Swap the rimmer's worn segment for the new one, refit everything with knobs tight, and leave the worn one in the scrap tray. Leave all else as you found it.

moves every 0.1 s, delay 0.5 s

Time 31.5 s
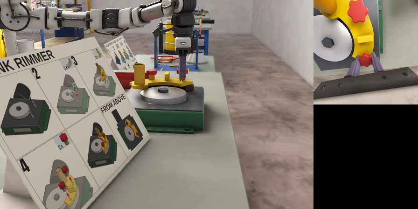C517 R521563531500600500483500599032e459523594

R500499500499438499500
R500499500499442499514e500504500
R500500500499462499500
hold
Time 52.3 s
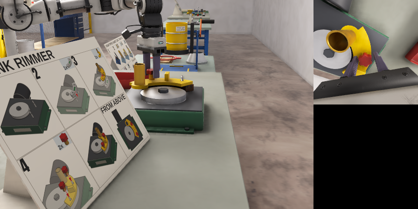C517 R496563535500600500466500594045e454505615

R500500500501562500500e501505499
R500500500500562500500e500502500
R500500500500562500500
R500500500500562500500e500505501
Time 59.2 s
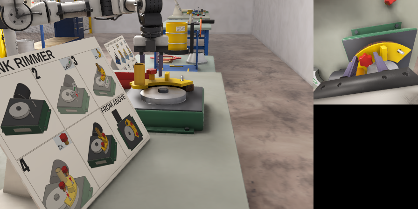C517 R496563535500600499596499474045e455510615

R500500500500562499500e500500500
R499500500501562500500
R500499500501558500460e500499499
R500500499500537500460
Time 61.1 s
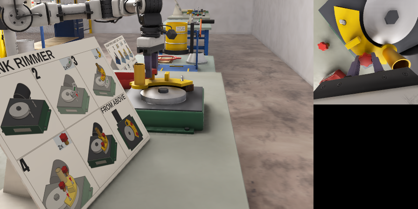C517 R496563535500600500477500403032e455512615

R500500501500438500500e499494501
R500500501500437500500
R500500501500437500500e499495501
R500500502500438500500
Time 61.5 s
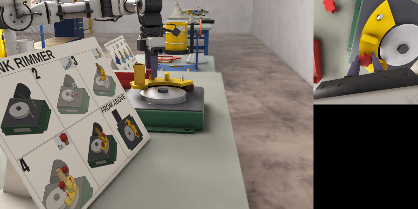C517 R496563534500600500559500419032e455511615

R500500502499438500500e499496502
R500500502499438500500
R500500501499438501500e499494501
R499500501499438501500
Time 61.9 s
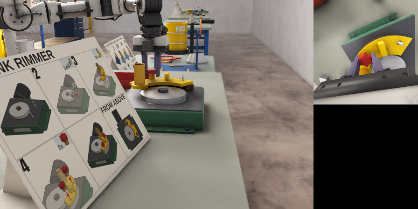C517 R496563534501600500600499494032e455509615

R499500501499438501500e499494501
R499500501499438501500
R499500501499438501500e499492500
R499500501499438500500
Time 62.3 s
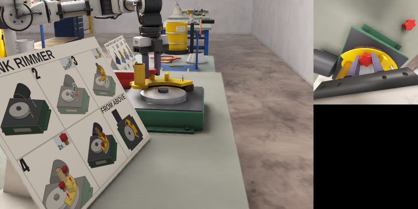C517 R496563534501600500569499572032e454508615

R499500501499438500500
R500500501499438500500e498493502
R500500501499438500500
R500500501499438500500e498493502
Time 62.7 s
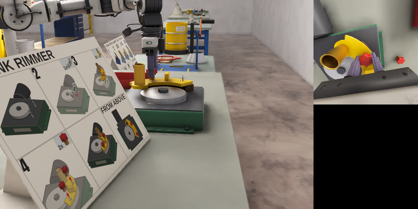C517 R496563534500600500489500599032e454505614

R500500501499442500514
R500500501499462500500
R500500501500484500500
Re499495500
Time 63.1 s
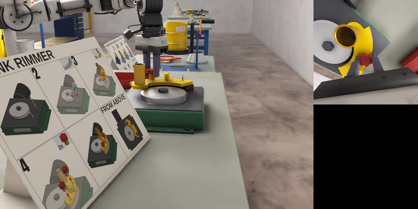C517 R496563535500600500417500556032e454502614

hold
hold
R500500500500504500500
R500500500500524500500
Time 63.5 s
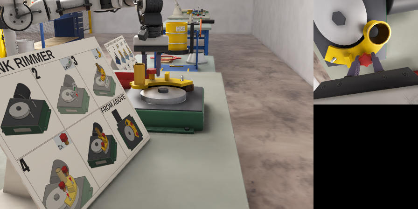C517 R496563535500600500400500503045e454501614

R500500499500547500500e501508501
R500500499500559500500
R500500500500562500500e501505500
R500501500500562500500
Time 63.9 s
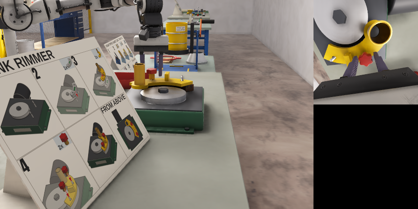C517 R496563535500600500400500505046e453500614

R500500500500562499500e500505502
R500500500500562499500
R500500500500562500500e501504499
R500501500501562500500
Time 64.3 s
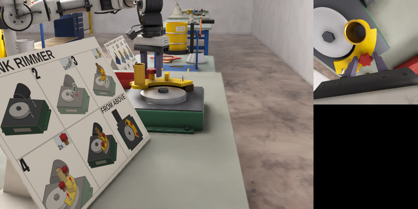C517 R496563535500600500429500571046e454503615

R500500500501562500500e501505499
R499500500500562500500
R500500500500562500500e500504501
R500500500500562499500
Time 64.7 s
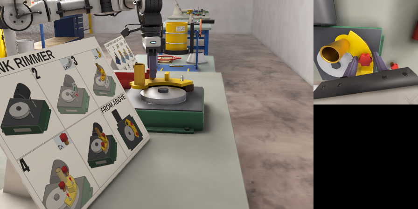C517 R496563535500600499509501600046e454506615

R500500500500562499500e500501500
R500500500501562500500
R500500500501562500500e500502500
R500500499500562500500
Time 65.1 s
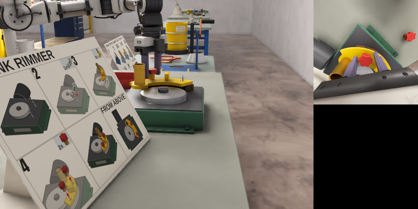C517 R496563535500600500582500557046e454508615

R500500500500562500500e500504501
R500500500500562499500
R500500500500562499500e500500500
R500500500500562500500
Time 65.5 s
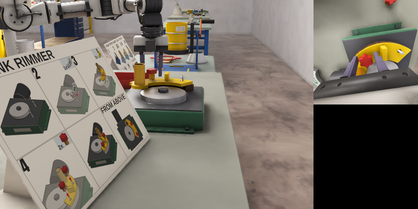C517 R496563535500600500596500474046e455510615

R500499500500562500500e500501500
R500500500500562500500
R500501500500558499460e500503501
R500501500500537500460
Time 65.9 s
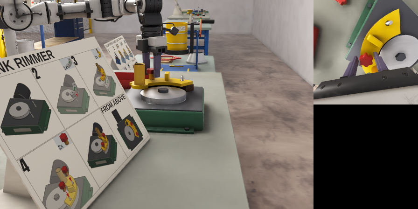C517 R496563535500600500542500409046e455511615

R500500500500515500460
hold
hold
R500500500500500500466
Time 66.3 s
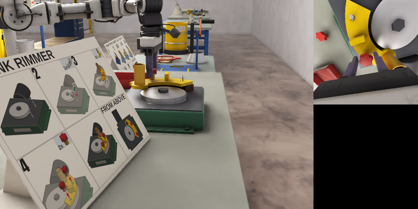C517 R496563535500600500459500409046e455512615

hold
hold
R500500501500476500500e500498500
R500500501500451500500
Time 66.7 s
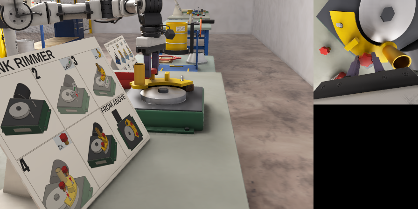C517 R496563535500600499447500415032e455513615

R500500501500438500500e500495499
R500500501500438500500
R500500501500438500500e500495499
R500500501500438501500
R500500501500437500500e500496500
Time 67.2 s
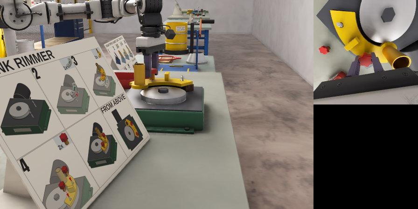C517 R496563535500600499466500406032e455512615

R500500501499437500500
R500500501499437501500e499496502
R500500501499438501500
R500500501499438500500e499494501
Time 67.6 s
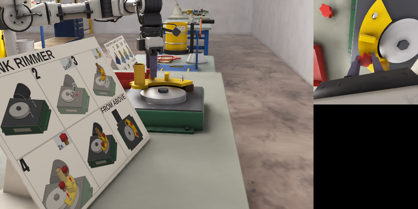C517 R496563534500600500558500419032e455511615

R500500501499437500500
R500500502499437501500e499494501
R500500502499437500500
R500500502499438500500
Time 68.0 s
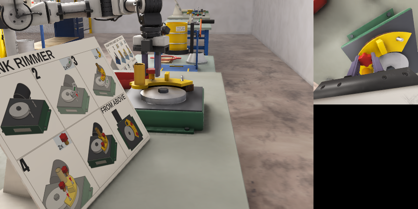C517 R496563534501600500600499493032e455509615

R499500501499438500500e499497502
R499500501499437500500e499493501
R499500501499437500500
R499500501499437500500e498495503
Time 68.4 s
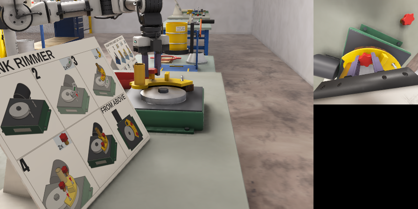C517 R496563534501600500577499564032e454507614

R500500501499438500500
R500500501499438500500e498492502
R500500501499438499500
R500500501499437499500e498490501
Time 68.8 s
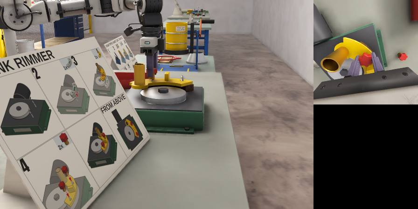C517 R496563534500600501500499600032e454505614

R500500501499441499514
R500500501499462499500
R500500501499484499500
hold
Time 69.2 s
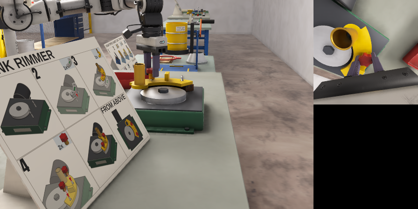C517 R496563535500600501424499565032e454503614

hold
hold
R500500499500504500500
R500500499500524500500e500501500
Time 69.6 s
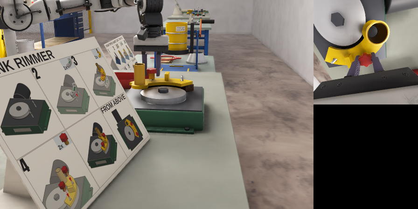C517 R496563535500600500400500505032e454501614

R500500500500547500500
R500500500500560500500e501505500
R500500500500562500500
R500500500501562499500
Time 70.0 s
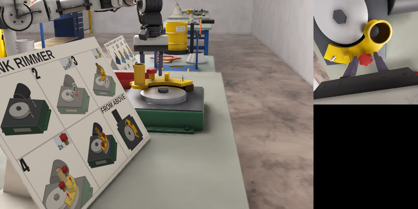C517 R496563535500600500400500503046e454501615

R500500500501562499500e501507500
R500500500500562500500
R500500500500562500500e501503499
R500500500500562500500
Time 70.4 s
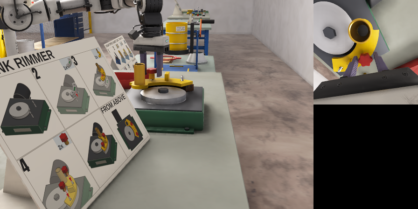C517 R496563535500600500422500563046e454503615

R500500500501562499500
R500500500500562500500e501504499
R500500500500562500500
R500500500500562499500e500504501
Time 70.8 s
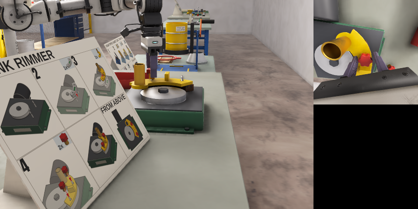C517 R496563535500600499509501600046e454506615

R500501500501562499500
R500500500501562499500e501501498
R500500499500562500500
R500500500500561500500e500501500
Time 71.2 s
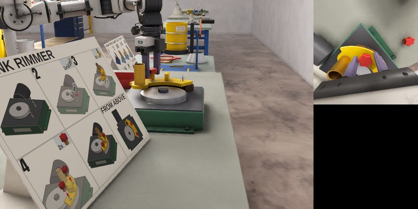C517 R496563535500600500576500565046e454508615

R500500500500561500500
R500500500501562499500e500502500
R500500500500562500500
R500500500500562500500e500501500
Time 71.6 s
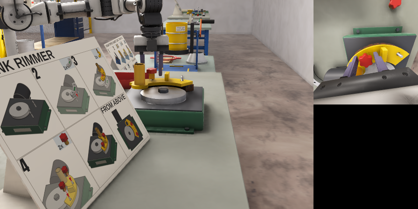C517 R496563535501600500599499484046e455510615

R500500500500562500500
R500500500500562499500
R500500500500558499460e500504501
R500500500500538500460
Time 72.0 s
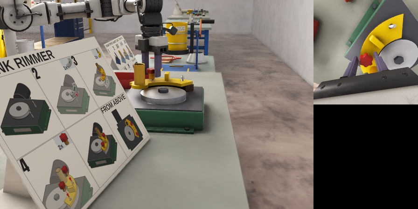C517 R496563535501600500552500414046e455511615

R500500500500516500460
hold
R500500500
R500500501501499500467
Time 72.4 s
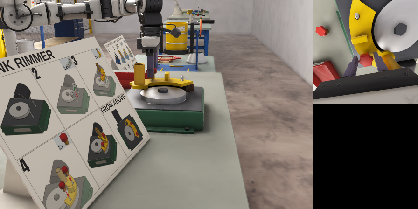C517 R496563535500600499459500409046e455513615

hold
hold
R500500501500476500500e500498500
R500500501500452500500
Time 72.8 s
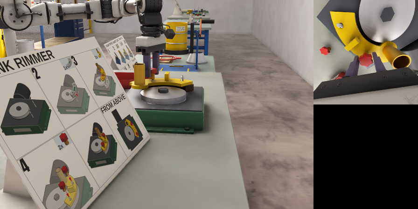C517 R496563535500600499447500416032e455513615

R500500501500440500500e500495499
R500500501500439500500
R500500501500439501500e500495499
R500500501500438501500
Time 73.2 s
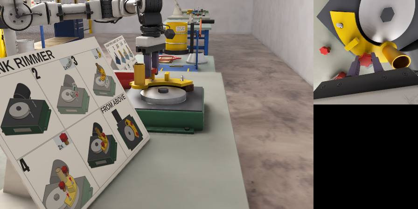C517 R496563535500600499456500410031e455512615

R500500501499438500500e500495500
R500499501499438500500
R500499501499439500500e499496502
R500499501499439500500
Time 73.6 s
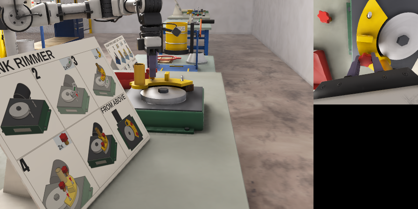C517 R496563534500600500548500412031e455511615

R500499501499438500500e499497502
R500499501499438500500e499494501
R500499501499438500500
R500499501499439500500e499497502
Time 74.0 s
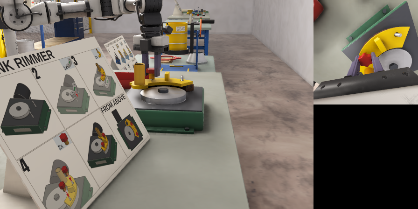C517 R496563534501600500595500469031e455510615

R500499501499439500500e499496502
R500499501499438500500
R500499501499438500500e498494503
R500499501499438499500
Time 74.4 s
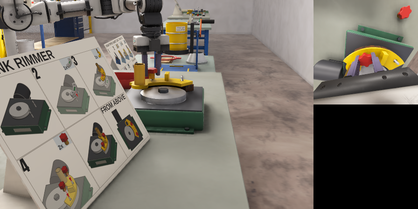C517 R496563534500600501579499561031e455508614

R500499501499439499500e498492502
R500499501499443499500
R500497501499462499500
R500496501
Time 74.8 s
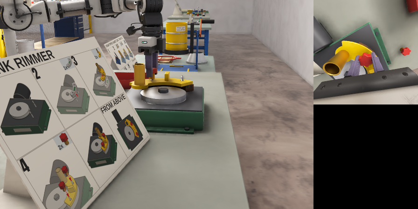C517 R496562534500600501516500599031e455506614

R500497501500497500500
hold
hold
R500499500
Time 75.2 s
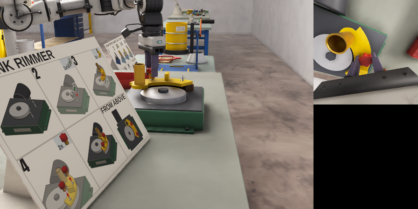C517 R496562535501600500446500584031e454504615

R500497500
R500495500
R500494500
R500495500
R500495500
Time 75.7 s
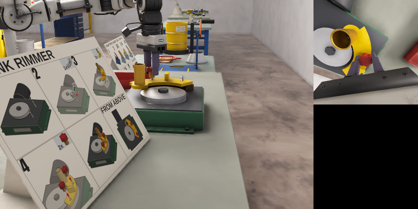C517 R496561535501600500443501582031e454504615

R500495500
R500496500
Re499497501
hold
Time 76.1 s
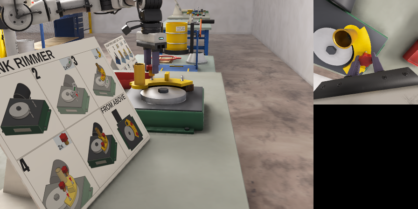C517 R496559535501600500443501582031e454503615

hold
R499493502500503500500
R497486505500507499500
R491489513499515495500
